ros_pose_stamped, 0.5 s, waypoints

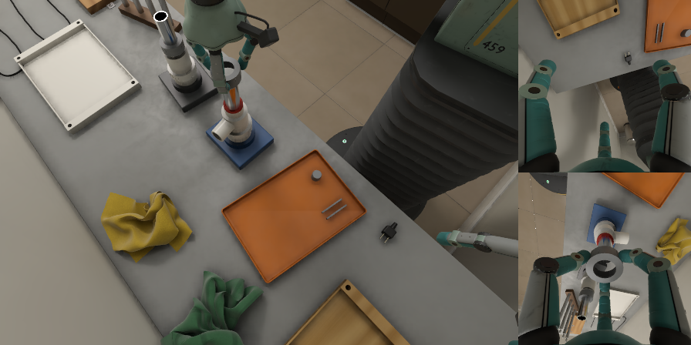R 424 -411 1114, 0 0 -100, 91 -42 0, 48, tips 0 -32 146, 28 15 146, -27 16 146. L 477 105 1121, 0 0 -100, 0 -100 0, 142, tips 0 82 147, 71 -41 147, -71 -41 147. Base. Camera 657 -151 1511, -26 -22 -94, -59 81 -3
right_pose: {position: {x: 0.4243, y: -0.4105, z: 1.1143}, orientation: {x: -0.842, y: -0.540, z: 0.001, w: 0.001}}
right_gripper: {position: 0.0475}
right_thumb: {thumb_x: 0.0000, thumb_y: -0.0319, thumb_z: 0.1459}
right_index: {index_x: 0.0276, index_y: 0.0155, index_z: 0.1462}
right_middle: {middle_x: -0.0273, middle_y: 0.0160, middle_z: 0.1460}
left_pose: {position: {x: 0.4767, y: 0.1047, z: 1.1205}, orientation: {x: -1.000, y: -0.001, z: 0.001, w: 0.001}}
left_gripper: {position: 0.1421}
left_thumb: {thumb_x: 0.0000, thumb_y: 0.0820, thumb_z: 0.1466}
left_index: {index_x: 0.0711, index_y: -0.0410, index_z: 0.1465}
left_middle: {middle_x: -0.0711, middle_y: -0.0410, middle_z: 0.1465}
base: {forward: 0.0000, left: 0.0000, turn_left: 0.000}

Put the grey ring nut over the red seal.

right_pose: {position: {x: 0.4229, y: -0.4086, z: 1.1018}, orientation: {x: -0.841, y: -0.541, z: -0.002, w: 0.000}}
right_gripper: {position: 0.0327}
right_thumb: {thumb_x: 0.0000, thumb_y: -0.0172, thumb_z: 0.1410}
right_index: {index_x: 0.0083, index_y: 0.0029, index_z: 0.1382}
right_middle: {middle_x: -0.0088, middle_y: 0.0055, middle_z: 0.1383}
left_pose: {position: {x: 0.4766, y: 0.1048, z: 1.1206}, orientation: {x: -1.000, y: -0.001, z: 0.000, w: 0.001}}
base: {forward: 0.0004, left: 0.0004, turn_left: 0.000}
